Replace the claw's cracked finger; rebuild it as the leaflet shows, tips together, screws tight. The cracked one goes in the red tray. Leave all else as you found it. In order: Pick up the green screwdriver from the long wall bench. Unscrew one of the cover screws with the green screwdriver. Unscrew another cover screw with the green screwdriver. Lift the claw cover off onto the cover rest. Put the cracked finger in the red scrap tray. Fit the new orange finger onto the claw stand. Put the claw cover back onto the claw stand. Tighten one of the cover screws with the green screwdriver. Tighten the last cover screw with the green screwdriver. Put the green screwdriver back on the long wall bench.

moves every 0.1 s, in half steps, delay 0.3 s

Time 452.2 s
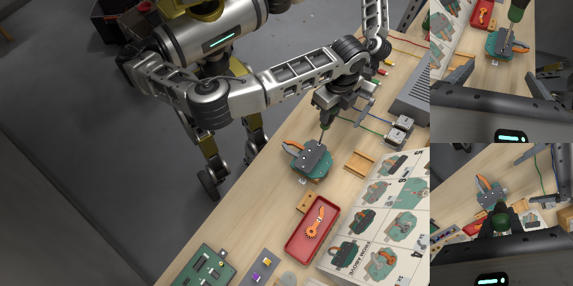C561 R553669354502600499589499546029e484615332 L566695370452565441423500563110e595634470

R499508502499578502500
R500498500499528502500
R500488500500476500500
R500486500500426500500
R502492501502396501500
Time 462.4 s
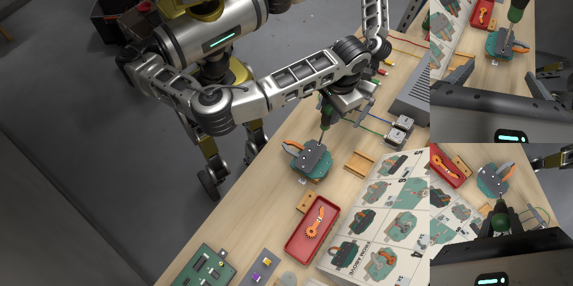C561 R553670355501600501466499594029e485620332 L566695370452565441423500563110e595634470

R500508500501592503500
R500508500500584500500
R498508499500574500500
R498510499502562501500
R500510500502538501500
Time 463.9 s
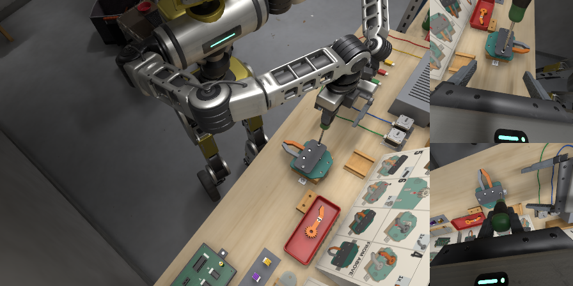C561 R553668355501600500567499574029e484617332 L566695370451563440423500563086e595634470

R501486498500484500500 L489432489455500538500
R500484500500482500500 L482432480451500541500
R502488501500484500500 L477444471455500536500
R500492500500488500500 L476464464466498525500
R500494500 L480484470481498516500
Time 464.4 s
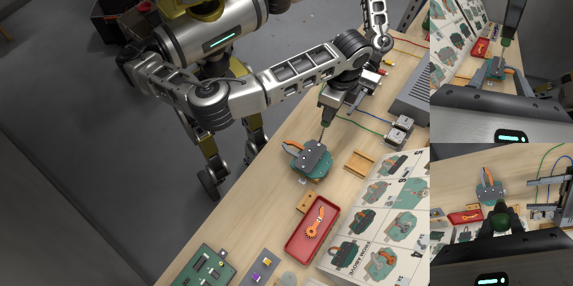C561 R553665354501600500558499582029e484615332 L564681369439527426423499563055e593634474

L487494484
L493498495
hold
hold
hold
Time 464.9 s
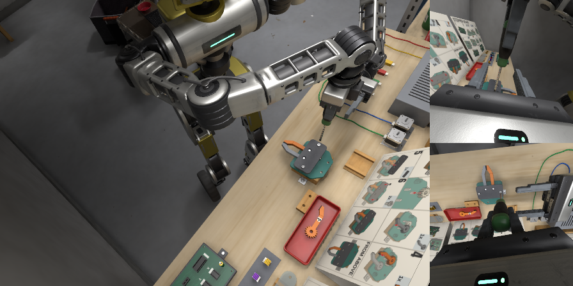C561 R553663355501600501552499586029e484615333 L559674362437500422422500563055e596637467

L495500496
L490498492e505496489
L485496483
L481496477
L476498473
L476498475
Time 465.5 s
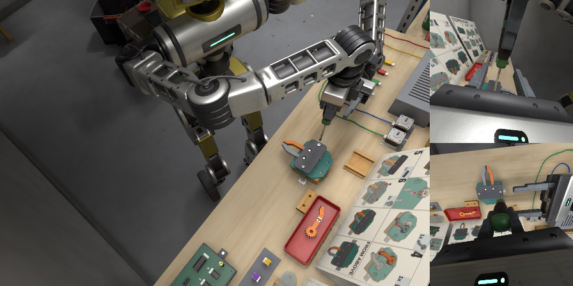C561 R554663355501600500552499586029e484614333 L558673361437500422422500563055e597636466

L477500478
L483500482
L491500490
L495500496
hold
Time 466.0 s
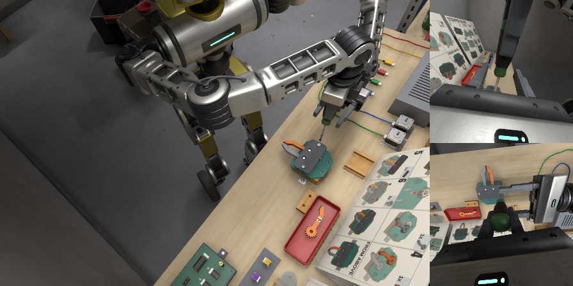C561 R553663355501600501552499586029e484614332 L552673354437500422422500563055e598638460

hold
L500500500500500500460
L502500501500500500460
L502500501500500500466
hold
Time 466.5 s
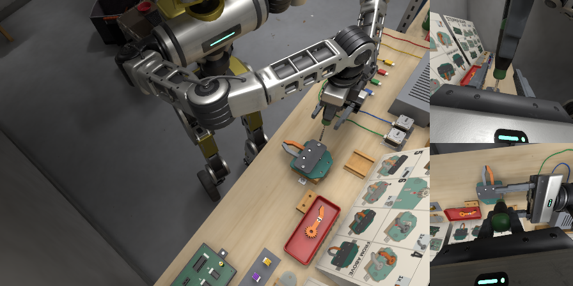C561 R553663355501600501552499586029e484614332 L551673353437500422422500563050e599639458

hold
hold
R501500498498500499526
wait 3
R500496500
R500486500
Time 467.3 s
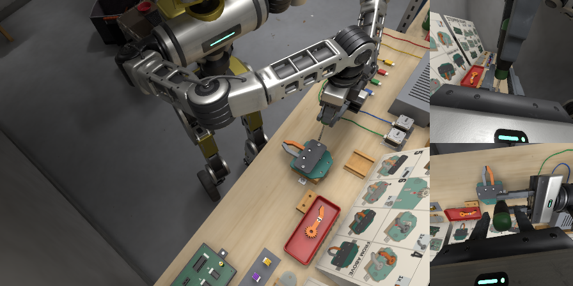C561 R553663355501600500552499586055e484614333 L551673353437501422422500563026e599639458

R500472500
R500456500
R496448494 L502500501504500502500
R487448484500504500500 L505500504510500502500
R478458469500512500540 L510500513521498502500
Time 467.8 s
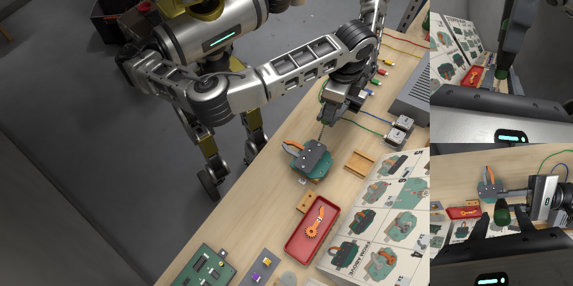C561 R553659355501600500552499586055e484613333 L551673353437500422422500563026e599639458

R466474456500516500540 L518504520533496503500
R460486449500518500540 L522504526542496504500
R460490445501518503525 L524504527546494504500
R463496446501518503500 L524506527546490504500
R466500452500516500500 L524508527544488503500
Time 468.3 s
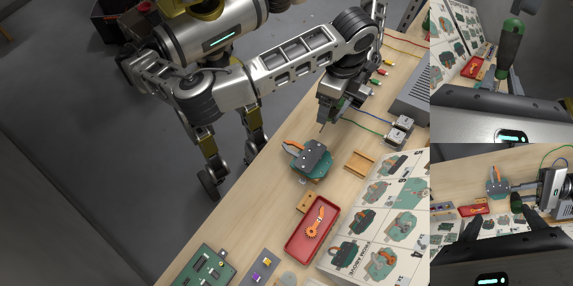C561 R548649347502600500559499581095e479607331 L554674357438514422421486560026e598636463

R466500452500516500500 L523508529544486503500
R465500449499516502500 L521510528544486503500
R461502443499520502500 L525518529549480502500
R455502434500522500500 L530528532558474502500
R449502428500524500500 L534534533561468499500
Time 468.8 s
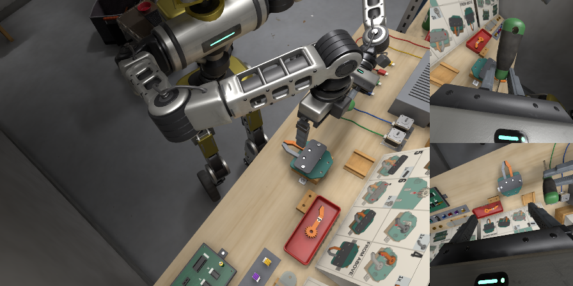C561 R538648333501600500571499570110e469607323 L560675364445544429417463541026e594633472

R446504420499526502500 L530548532564460496500
R442504414499528502500 L527564530570450492500
R451502424500526500500e469504485 L523574524570444487500e530478430
R464502444500518500500e471508491 L518574518568438482500e535470404
R480502470500510500500 L521574517564434476500e531466385
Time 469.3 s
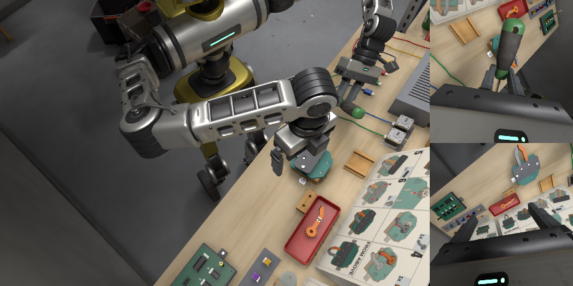C561 R525648314500600500585500553110e456608316 L568685373464578449411454492026e594632473

L516576515554438472500
L509574510538452476500
R502500501 L504574506521470485500
L500568504509486495500
L499556502503496499500
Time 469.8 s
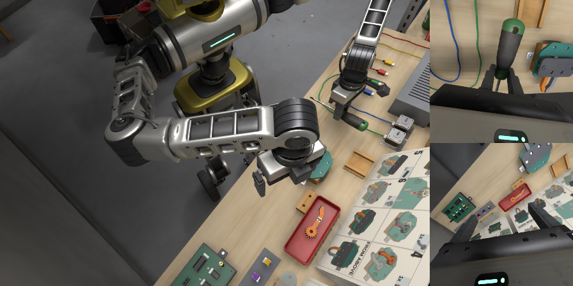C561 R518649304500600500591500542110e448610313 L572705377499599490429492430026e601626447

L500538500
L500522500
L500512500
L500506500
hold
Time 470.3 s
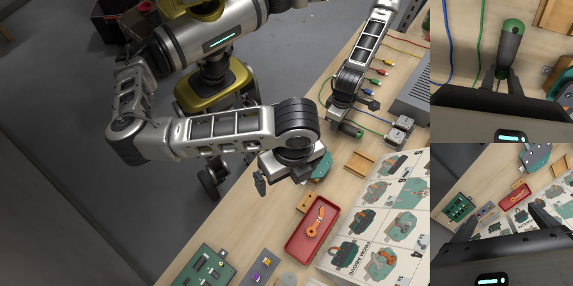C561 R518649304500600500591500542110e448610313 L573720378505600497436501423026e602630435

hold
L500500500
L500502500
L500506500
L500508500
L500510500
hold
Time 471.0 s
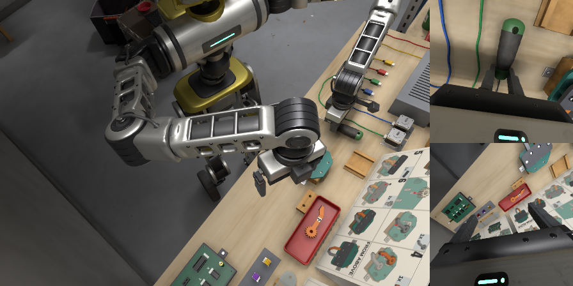C561 R518649304500600500591500543110e448610313 L573721378505600497436500423026e602631434

L500504500500500500514
hold
hold
hold
hold
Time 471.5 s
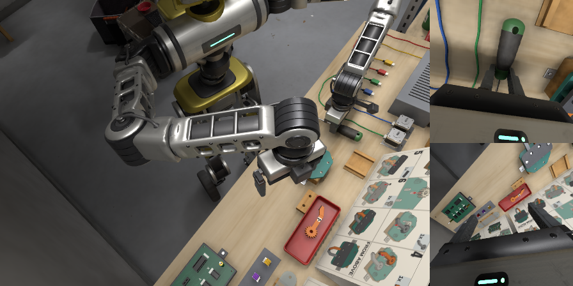C561 R518649304500600500591500543110e448610313 L573723378505600497436500423039e601632434

L500494500
L500484500
L500468500
L500454500500500500540
L497438503500500500540
L493424508500500500540
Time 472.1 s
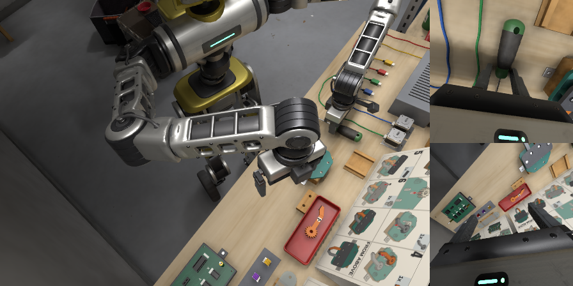C561 R518649304500600500591500543110e448610313 L573721378505600497436500423040e602631434

L484418519500500500530
L477418530
L471430540
L467446545
L472464538e495490528
